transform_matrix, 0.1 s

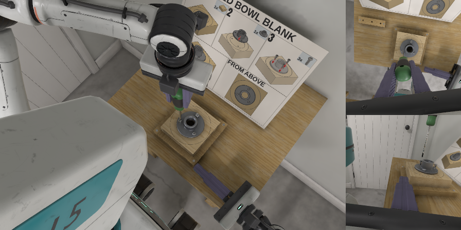R 307 -52 851, 9 98 -17, 100 -9 0, 0. L 378 77 1046, 0 0 -100, 31 -95 0, 31. Base. Camera 196 -101 1641, 23 25 -94, 65 -76 -5
right matrix: 0.015 0.996 0.088 0.307 0.174 -0.089 0.981 -0.052 0.985 0.001 -0.175 0.851; gripper: 0.000
left matrix: 0.952 0.305 0.001 0.378 0.305 -0.952 -0.002 0.077 0.001 0.002 -1.000 1.046; gripper: 0.031
base: 0.000 0.000 0.000

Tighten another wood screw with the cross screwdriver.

right matrix: 0.015 0.996 0.088 0.307 0.174 -0.090 0.981 -0.053 0.985 0.001 -0.174 0.851
left matrix: 0.893 0.450 0.002 0.379 0.450 -0.893 -0.002 0.078 0.001 0.002 -1.000 1.043; gripper: 0.000
